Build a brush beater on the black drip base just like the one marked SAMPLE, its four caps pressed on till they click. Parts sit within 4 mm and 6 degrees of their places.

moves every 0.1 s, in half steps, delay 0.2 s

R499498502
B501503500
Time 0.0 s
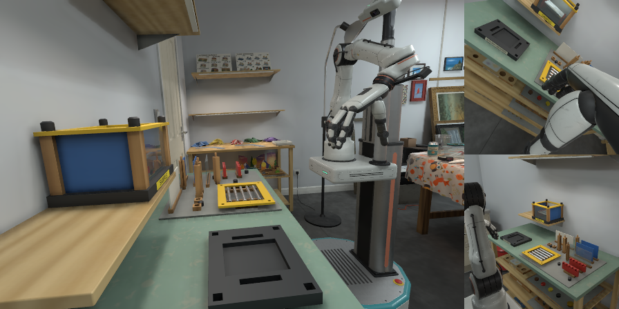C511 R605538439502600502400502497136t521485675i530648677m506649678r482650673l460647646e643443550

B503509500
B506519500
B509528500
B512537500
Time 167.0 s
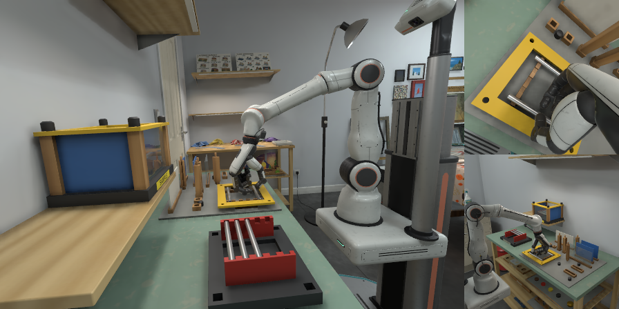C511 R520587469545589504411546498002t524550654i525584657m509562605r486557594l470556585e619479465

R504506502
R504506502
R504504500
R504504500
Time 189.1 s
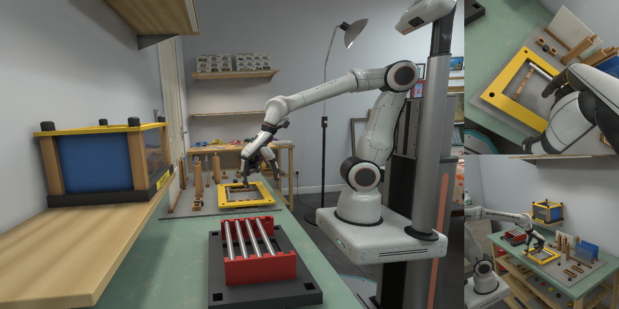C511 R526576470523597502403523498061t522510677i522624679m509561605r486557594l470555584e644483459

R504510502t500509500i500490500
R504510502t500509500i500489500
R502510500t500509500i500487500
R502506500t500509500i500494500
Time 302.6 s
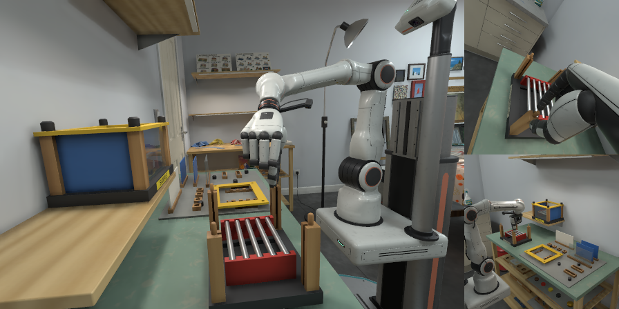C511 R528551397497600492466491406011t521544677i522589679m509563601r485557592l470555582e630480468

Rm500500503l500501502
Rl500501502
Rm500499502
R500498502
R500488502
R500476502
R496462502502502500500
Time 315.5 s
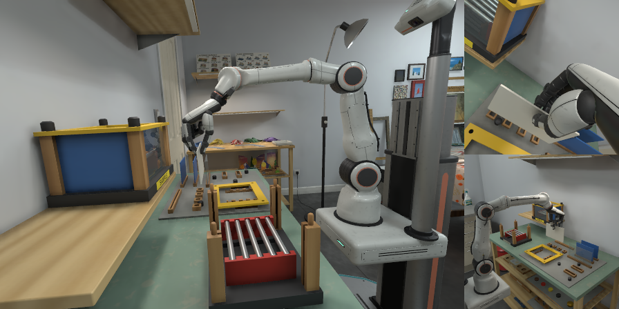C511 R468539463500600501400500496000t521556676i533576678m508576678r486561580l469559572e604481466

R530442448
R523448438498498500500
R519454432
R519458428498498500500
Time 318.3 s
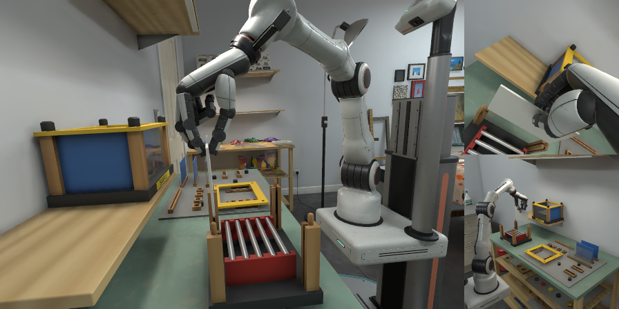C511 R485524363498600501400498494000t521556676i533576678m508576678r486561580l469559572e596485444

R500500502
hold
hold
hold
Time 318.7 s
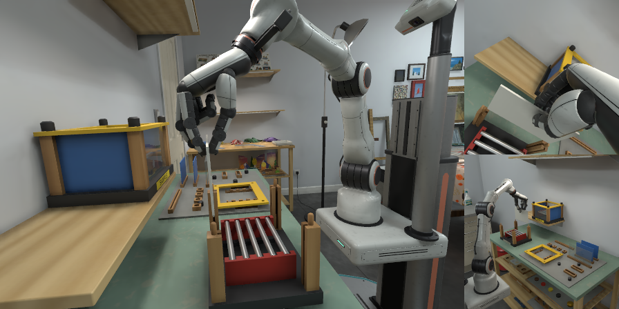C511 R485524363498600500400498493000t521556676i533576678m508576678r486561580l469559572e596485444

hold
hold
R502496504
hold
R502496504
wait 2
R502498504
R504502502498502500500
R506504502
R504506502500502502500
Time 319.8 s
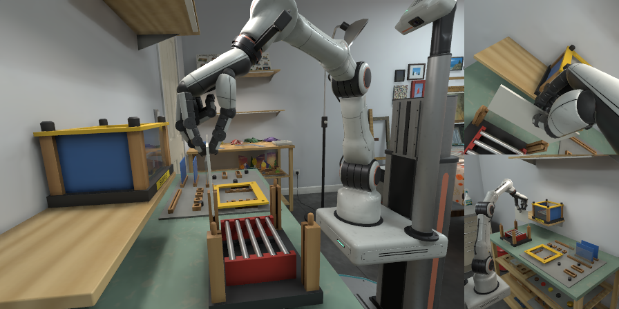C511 R485524364498600500400498494000t520556676i533576678m508576678r486561580l469559572e596485445

R502506504
R502508502
R502508502
R502508502
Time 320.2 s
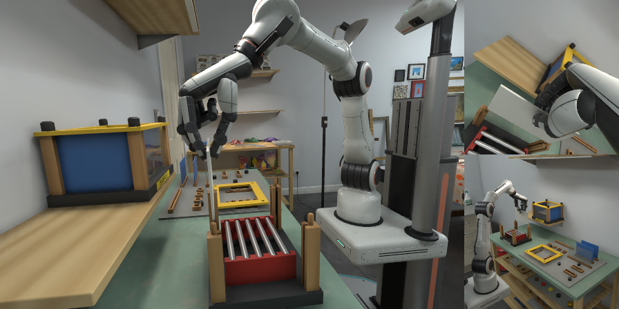C511 R485526364497600500400497495000t520556676i533576678m508576678r486561580l469559572e597484445

R502506502
R502506502
R502508502
R502508504
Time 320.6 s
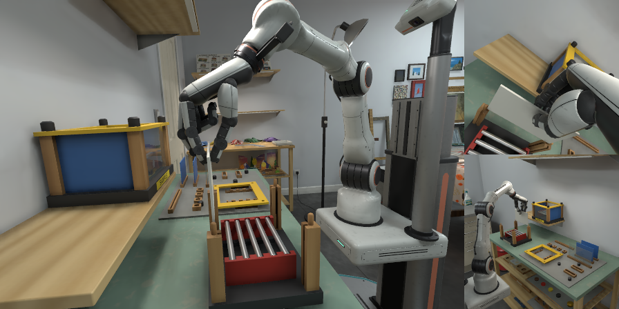C511 R485528363497600500400497495000t520556676i533576678m508576678r486561580l469559572e598484445

R502504504
hold
hold
hold
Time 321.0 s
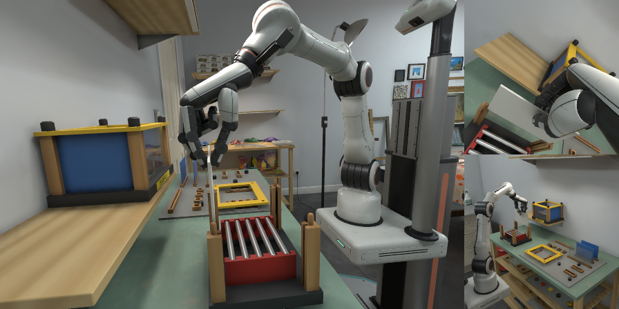C511 R486530364497600500400497495000t520556676i533576678m508576678r486561580l469559572e598484446

hold
R500498502
R500498500500498500500
hold
R502500502
hold
R502500504
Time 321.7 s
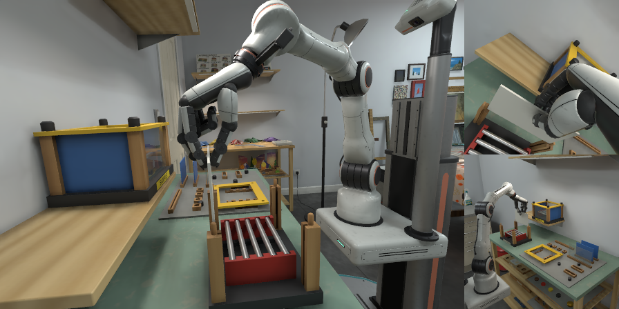C511 R485530363497600500400497494000t520556676i533576678m508576678r486561580l469559572e598484446

R502500504
hold
R502502502
R502504502
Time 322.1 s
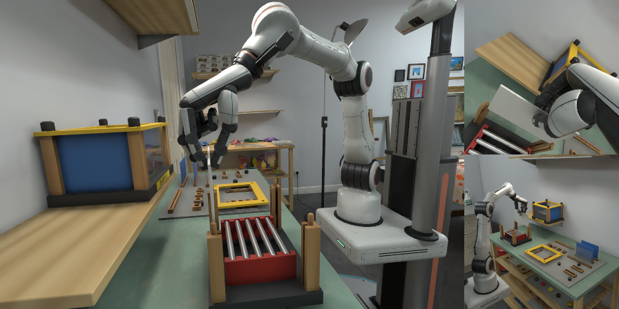C511 R485531363497600500400497494000t520556676i533576678m508576678r486561580l469559572e598484446

R502504502
R502504504t500516494i498491496m500491495
R502506504
R500506502
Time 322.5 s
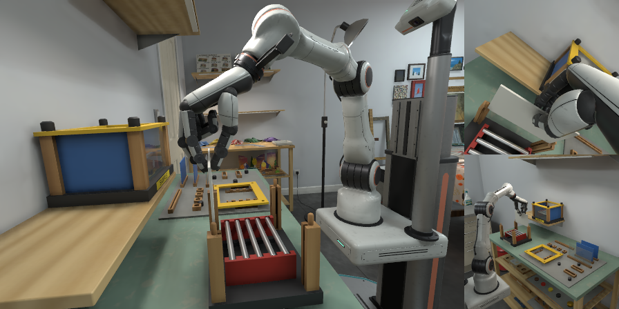C511 R486532363497600500400497494000t520556676i533576678m508576678r486561580l469559572e598484446

R500508502
R502510502
R502508502
R502508502
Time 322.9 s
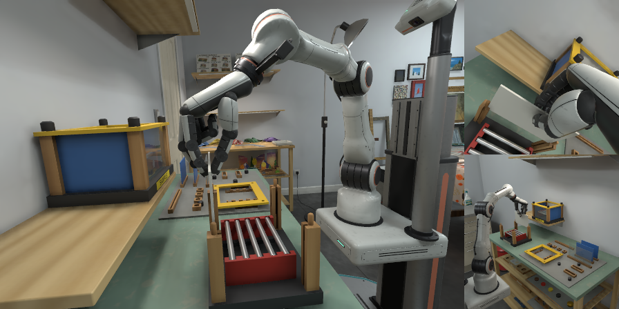C511 R485534363497600500400497494000t520556676i533576677m509576677r486561580l469559572e598484446

R502508502
R502508502
R502508504
R502510504
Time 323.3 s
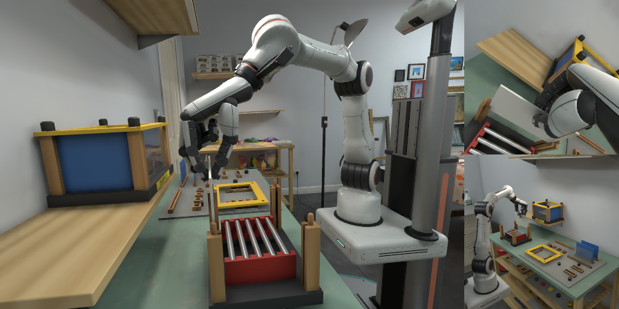C511 R485537363497600500400497494000t520556676i533576677m509576677r486561580l469559572e598484446

R502508502
R502508502
R502508502
R502508502
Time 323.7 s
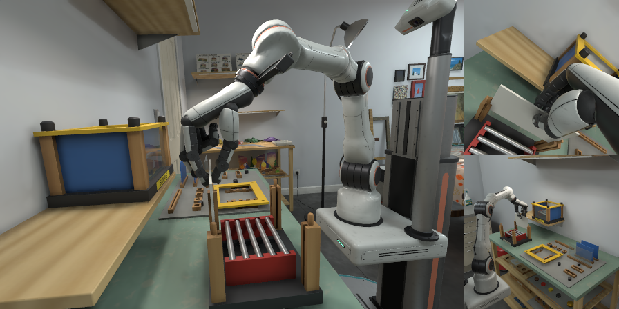C511 R485539363497600500400497494000t520556676i533576677m509576677r486561580l469559572e599484447

R502508502
R502508502
R502508502
R502508502
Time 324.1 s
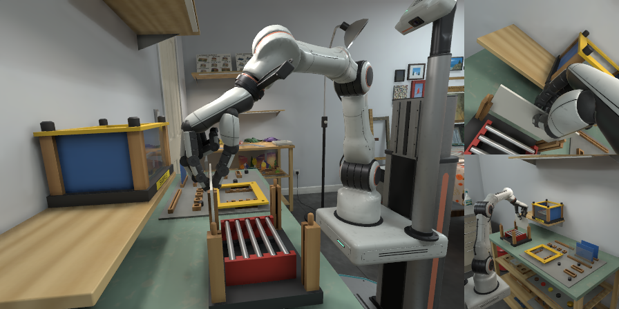C511 R486542363497600500400497494000t520556676i533576677m509576677r486561580l469559572e599484447

R502510502
R502510504
R500508504
R500506504
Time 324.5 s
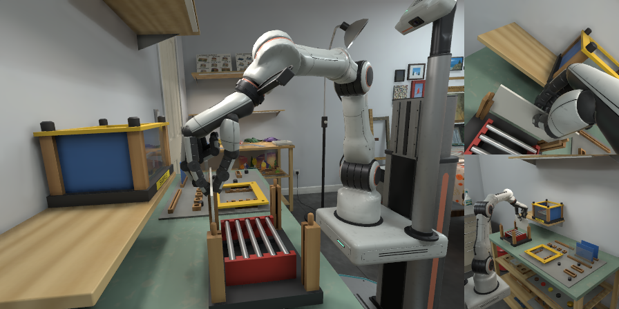C511 R486545363497600500400497494000t520556676i533576677m509576677r486561580l469559572e599484447

R502508502
R502510502
R502508502
R502508504
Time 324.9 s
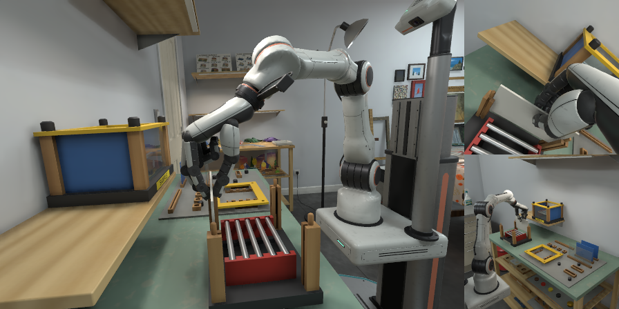C511 R486547363497600500400497494000t520556676i533576677m509576677r486561580l469559572e599484447

R502508504
R502508502
R502508502
R502508502
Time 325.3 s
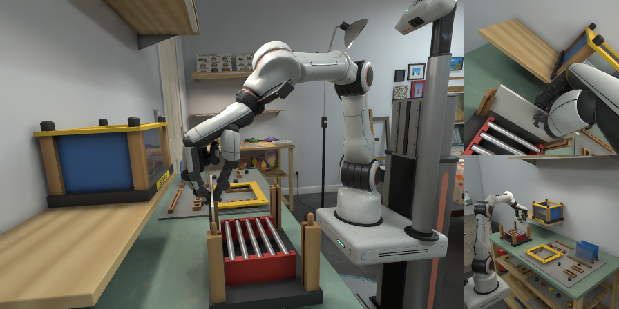C511 R486549364497600500400497494000t520556676i533576677m509576677r486561580l469559572e599484447

R500508502
R500508502
R502510502
R502508502
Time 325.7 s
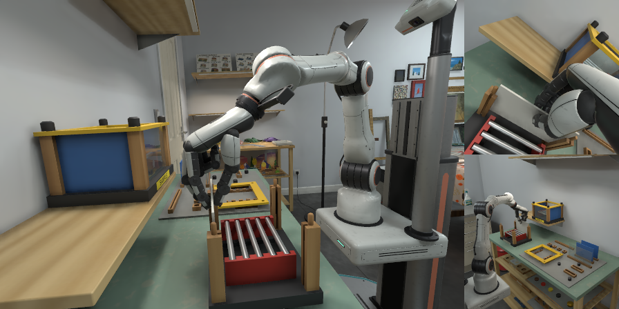C511 R485552363497600500400497494000t520556676i533576677m509576677r486561580l469559572e599484447

R502508502
R502508502
R502508502
R500508504
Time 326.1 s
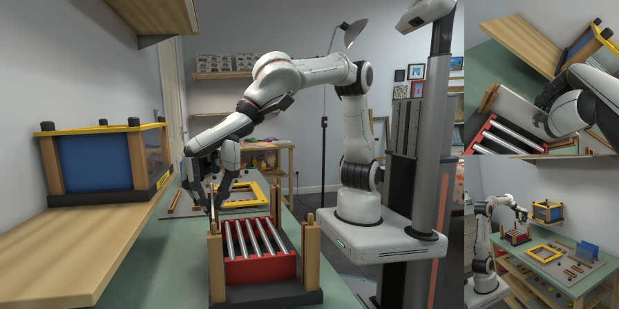C511 R486554363497600500400497494000t520556676i533576677m509576677r486561580l469559572e599484447

R500510504
R502510502
R502508502
R502508502
